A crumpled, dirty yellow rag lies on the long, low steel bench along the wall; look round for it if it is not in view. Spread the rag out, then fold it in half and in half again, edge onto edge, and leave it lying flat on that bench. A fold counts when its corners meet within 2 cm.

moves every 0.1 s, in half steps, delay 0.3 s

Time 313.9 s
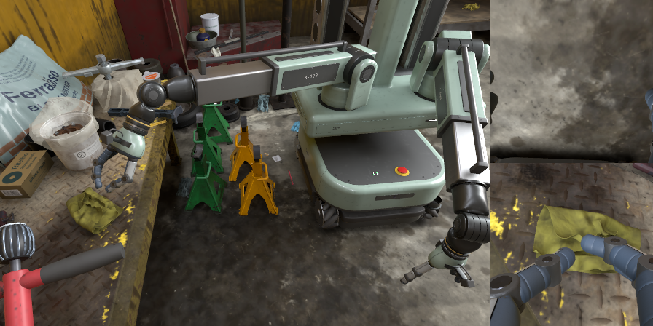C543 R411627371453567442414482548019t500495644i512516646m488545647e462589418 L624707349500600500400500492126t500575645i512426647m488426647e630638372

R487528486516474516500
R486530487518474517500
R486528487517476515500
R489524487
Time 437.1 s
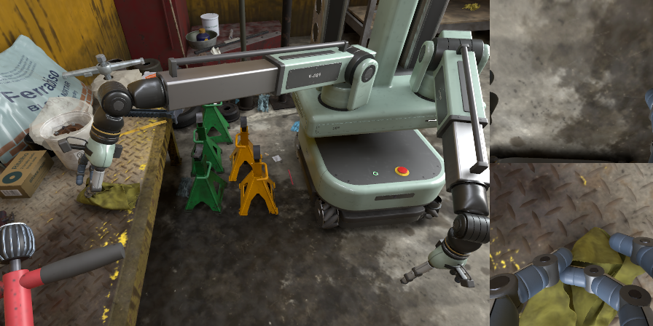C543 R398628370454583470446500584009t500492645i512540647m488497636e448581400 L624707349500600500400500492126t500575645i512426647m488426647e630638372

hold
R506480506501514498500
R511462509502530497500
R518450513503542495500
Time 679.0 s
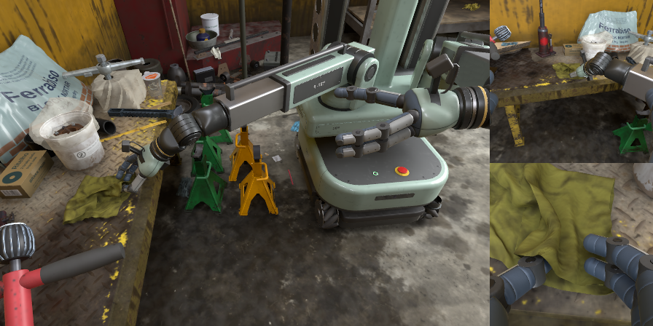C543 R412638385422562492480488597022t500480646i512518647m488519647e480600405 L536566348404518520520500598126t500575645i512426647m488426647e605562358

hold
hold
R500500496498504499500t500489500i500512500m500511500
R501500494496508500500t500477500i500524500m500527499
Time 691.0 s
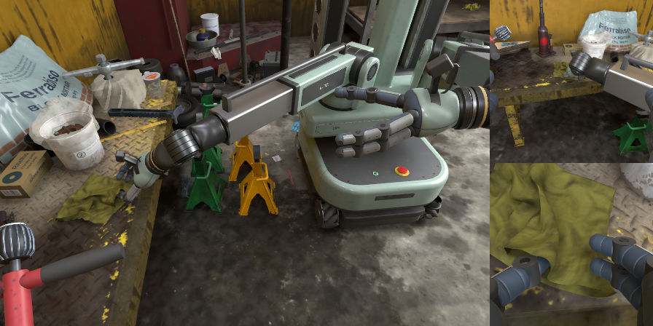C543 R414637380424563514497474597029t500476645i512522647m488523646e479599388 L536566348404518520520500598126t500575645i512426647m488426647e605562358

R502498489501508491500t500503499i500497499m500498499
R500498488501508491500t500508498i500493498m500493499
R501498491t500497502i500503501m500501502
Rt500496502
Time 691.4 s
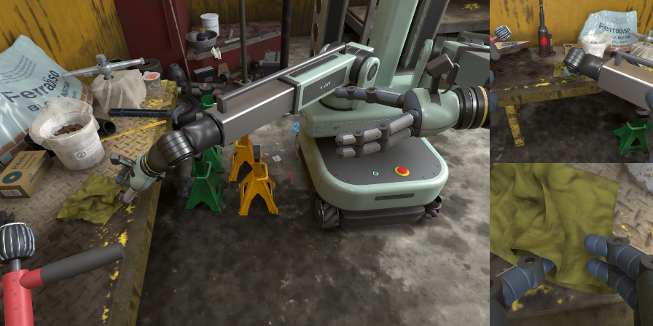C543 R414637378428567518500474597021t500481645i512518646m488520646e477597384 L536566348404518520520500598126t500575645i512426647m488426647e605562358

hold
Rm500501500
hold
hold
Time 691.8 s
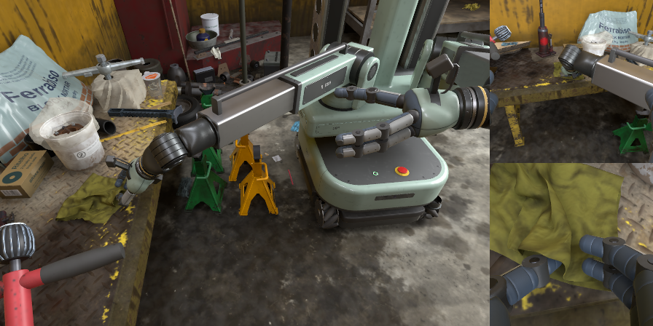C543 R414637377431570520502474596017t500483645i512516646m488517646e474596381 L536566348404518520520500598126t500575645i512426647m488426647e605562358

R501500503495500501500
R501504503486500504500
R501506503481502505500
R501506503481502505500
R502504501486500504500
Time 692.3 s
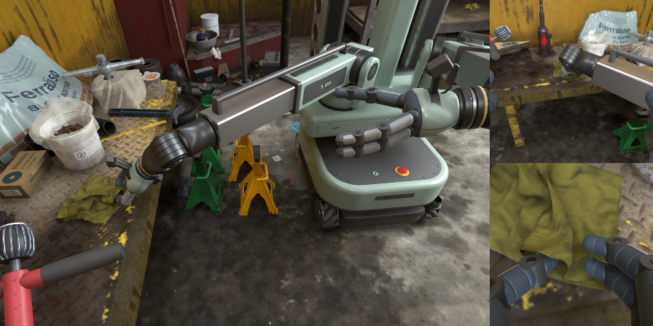C543 R414637377431570519502475597020t500480645i512518646m488518647e475596381 L536566348404518520520500598126t500575645i512426647m488426647e605562358

hold
hold
hold
Rm500510500
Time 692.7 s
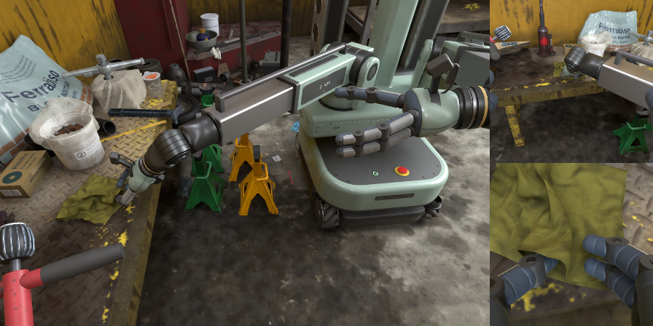C543 R414638377429570513503485599021t500480645i512518646m488519647e476597385 L536566348404518520520500598126t500575645i512426647m488426647e605562358

Rm500512500
hold
Rm500513500
Rm500513500
hold
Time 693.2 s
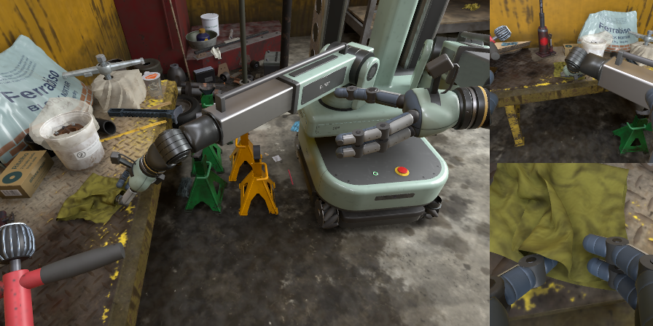C543 R414639377429570512503485599023t500480645i512518646m488524646e476597386 L536566348404518520520500598126t500575645i512426647m488426647e605562358

Rm500501500
Rm500496500
hold
hold
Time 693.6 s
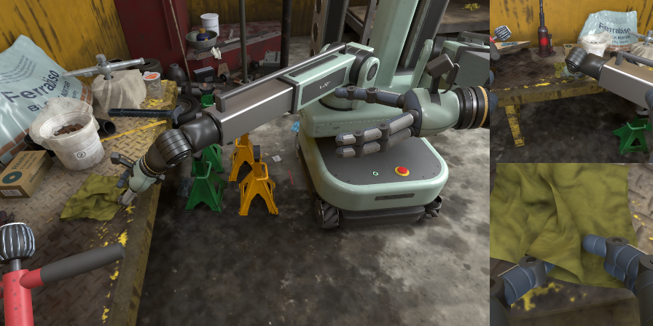C543 R414639377429570512503485599030t500480645i512518646m488538646e476597386 L536566348404518520520500598126t500575645i512426647m488426647e605562358

Rm500498500
hold
hold
hold
hold
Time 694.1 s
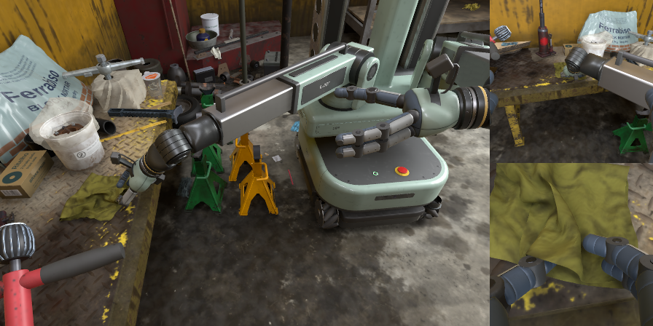C543 R414639377429570512503485599028t500480645i512518646m488534646e476597386 L536566348404518520520500598126t500575645i512426647m488426647e605562358

R499500502
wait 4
R502502501501498498500
hold
hold
hold
Rm500511500
hold
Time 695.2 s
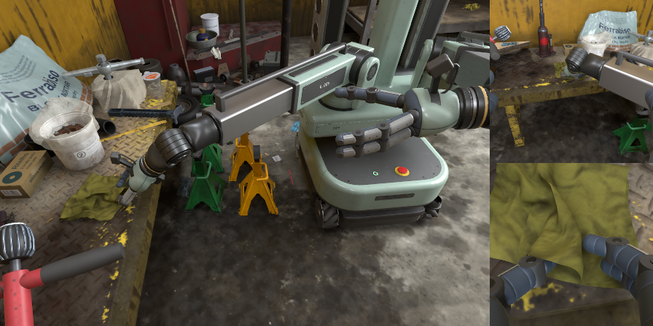C543 R414639377429570512502485599028t500481645i512518646m488534646e476597386 L536566348404518520520500598126t500575645i512426647m488426647e605562358

Rm500509500
hold
hold
hold
hold
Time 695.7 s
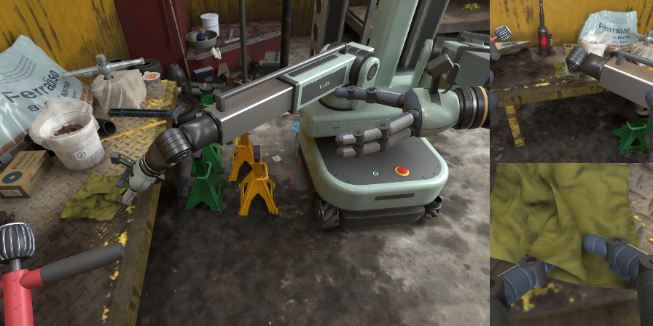C543 R414639377429570512502486599033t500481645i512518646m488543647e476597386 L536566348404518520520500598126t500575645i512426647m488426647e605562358

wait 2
R499502502497506501500
R496500502492512502500
R494498503489516503500
R492496502487518502500
R492496502487518502500
R492496502487520502500m500501500
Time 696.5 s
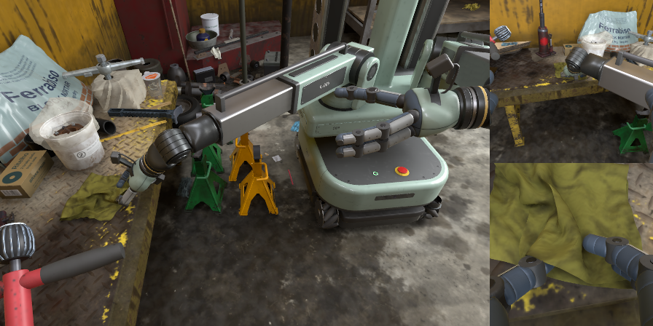C543 R414639377429570512505487599033t500481645i512518646m488544647e476597386 L536566348404518520520500598126t500575645i512426647m488426647e605562358

R492496502486520504500m500501501
R494496503486518504500
hold
R497500501495506501500
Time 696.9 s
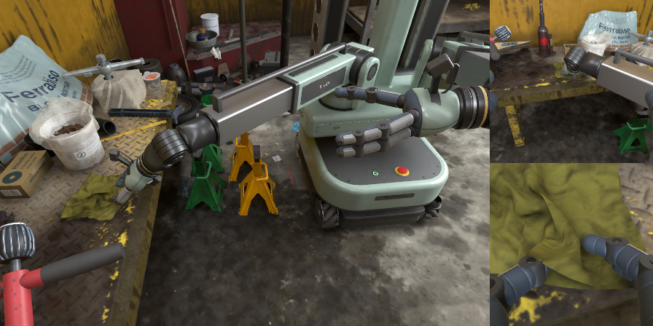C543 R412638378430570515515494599034t500480645i512518646m488544646e474597385 L536566348404518520520500598126t500575645i512426647m488426647e605562358

Rm500500501
hold
hold
Rt500482500m500499500
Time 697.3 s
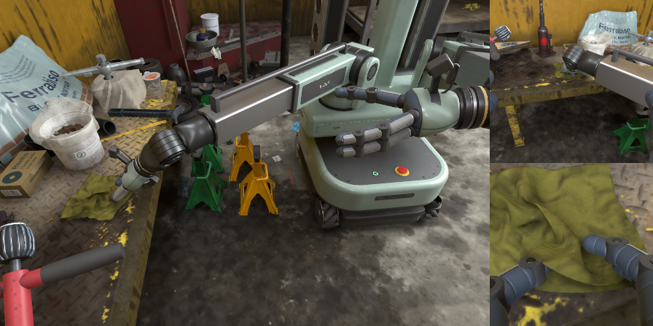C543 R412638378430570517523500597034t500480645i512518646m488545647e473596384 L536566348404518520520500598126t500575645i512426647m488426647e605562358

Rt500479501
Rt500479501m500498499
Rt500482499
Rt500488499m500497499
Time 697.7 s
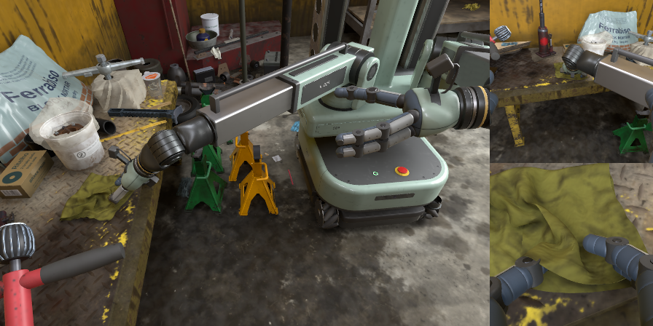C543 R411638378430570517523500597042t500472646i512518646m488545647e473596384 L536566348404518520520500598126t500575645i512426647m488426647e605562358

hold
Rm500496501
hold
Rm500496502
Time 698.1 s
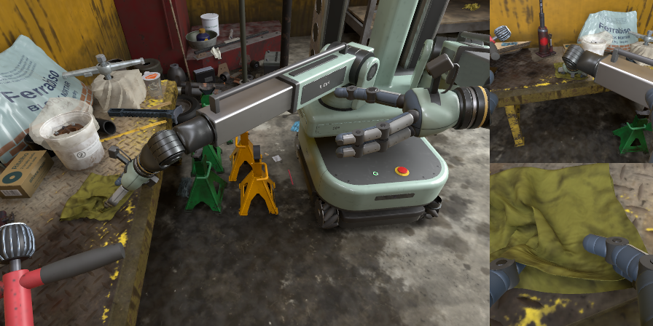C543 R411638378430570517523500597062t500452646i512518646m488545646e473596384 L536566348404518520520500598126t500575645i512426647m488426647e605562358

Rm500496502
Rm500497502
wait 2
R502502501497494501500m500498499
R504502500497490501500m500498498
R504500500496486500500m500499497
R507500500496484500500
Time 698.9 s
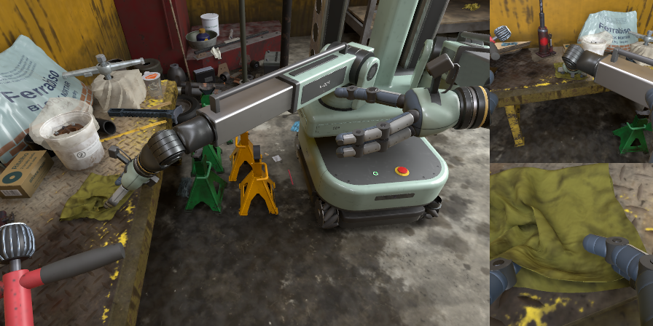C543 R412637378430570517524500597064t500450645i512518646m488544648e473596384 L536566348404518520520500598126t500575645i512426647m488426647e605562358

R507498500497482501500
R510496499497484501500m500500501
R507496500497488501500m500501502
Rm500499503
